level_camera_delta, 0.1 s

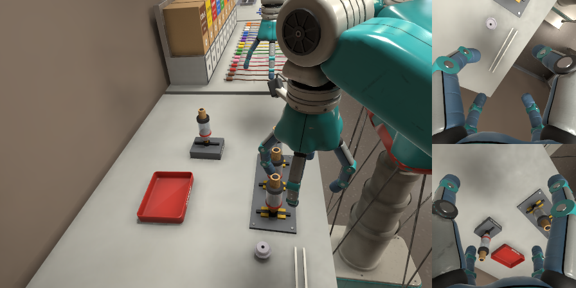R 129 308 726, 0 100 0, -16 0 -99, 126, tips 0 -73 123, 72 0 123, 0 72 123, -72 0 123. L 98 292 271, 0 100 0, 46 0 89, 86, tips 0 53 124, 46 0 124, 0 -46 124, -46 0 124. Base. Camera 564, -6 63 78, 99 10 0

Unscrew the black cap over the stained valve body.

R500499500500500500500 L498506513501518500487t500492500i495500500m500505500r505500500 B500500500
